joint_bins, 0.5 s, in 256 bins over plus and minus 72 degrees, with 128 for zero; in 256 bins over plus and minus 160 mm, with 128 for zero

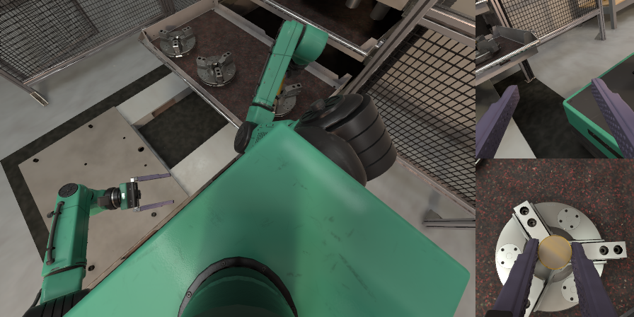R joints 30 -2 56 108 -15 -94 152, 354 -540 148, 41 -29 -86, -58 -82 0, 35. L joints 25 32 -38 72 118 -98 65, 322 62 80, -50 -85 -18, -82 53 -20, 80. Torso joints 435. Camera 76 -38 625, 27 -25 -93, -69 -72 -1

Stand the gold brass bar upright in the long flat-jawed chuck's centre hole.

125 125 131 123 130 137 128 78 128 128 128 128 128 128 128 255 128
